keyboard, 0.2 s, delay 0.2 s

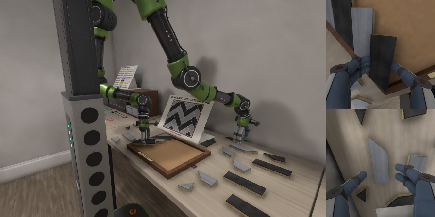R 451 370 831, -1 100 0, -80 -1 -60, 60, tips 0 -39 145, 12 39 146, -12 39 146. L -112 386 871, 2 97 23, -9 23 -97, 43, tips 0 31 146, 12 -29 146, -12 -29 146. Base. Camera 1235, 0 21 98, 100 1 0

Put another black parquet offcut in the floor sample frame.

R> x1 L> x15
